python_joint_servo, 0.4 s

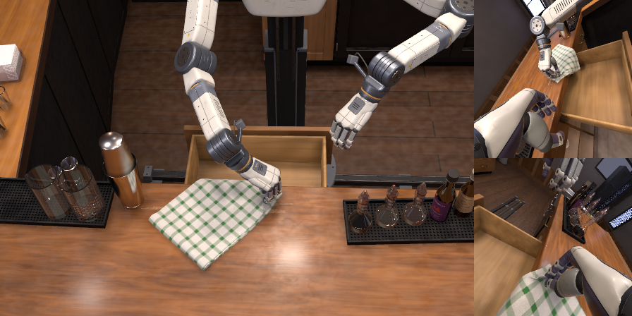R joints 65 7 -49 38 79 -72 -64, 689 -35 1069, 0 1 -100, 16 99 1, 0, tips 16 38 125, 23 50 126, 4 53 126, -13 47 122, -28 49 109. L joints 73 54 -74 102 83 -57 -3, 567 179 1169, 0 0 -100, -65 76 0, 41, tips 15 -18 124, 21 -75 125, 4 -75 126, -13 -76 121, -27 -78 109. Torso joints 901. Base. Camera 1639 40 2453, -61 -10 -79, -7 100 -7
right.servo_j([1.138, 0.116, -0.853, 0.665, 1.380, -1.261, -1.113])
right.gripper.move(0.000)
right.move_thumb(0.016, 0.038, 0.125)
right.move_index(0.023, 0.050, 0.126)
right.move_middle(0.004, 0.053, 0.126)
right.move_ring(-0.013, 0.047, 0.122)
right.move_little(-0.028, 0.049, 0.109)
left.servo_j([1.280, 0.940, -1.299, 1.788, 1.445, -0.994, -0.059])
left.gripper.move(0.041)
left.move_thumb(0.015, -0.018, 0.124)
left.move_index(0.021, -0.075, 0.125)
left.move_middle(0.004, -0.075, 0.126)
left.move_ring(-0.013, -0.076, 0.121)
left.move_little(-0.027, -0.078, 0.109)
torso.move(0.901)
base.move(0.000, 0.000, 0.000)

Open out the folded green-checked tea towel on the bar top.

right.servo_j([1.139, 0.118, -0.852, 0.663, 1.380, -1.265, -1.114])
right.move_thumb(0.017, 0.064, 0.115)
right.move_index(0.020, 0.038, 0.121)
right.move_middle(0.005, 0.045, 0.122)
right.move_ring(-0.012, 0.047, 0.121)
right.move_little(-0.028, 0.050, 0.109)
left.servo_j([1.280, 0.939, -1.299, 1.787, 1.444, -0.994, -0.059])
left.move_little(-0.028, -0.078, 0.109)
